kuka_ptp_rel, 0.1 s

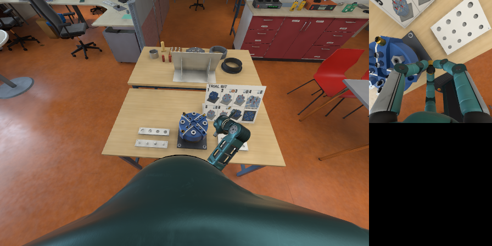R joints 48 12 115 43 -90 129, 431 -243 218, 26 -6 -96, -93 -27 -24, 14, tips 0 -14 152, 13 8 152, -14 8 152. Torso joints 747. Camera 99 -7 867, 52 -5 -85, -9 -100 0

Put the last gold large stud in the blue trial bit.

PTP_REL {A1 -0.05, A2 -0.74, A3 1.14, A4 0.54, A5 0.55, A6 4.25}
GRIP(0.0)
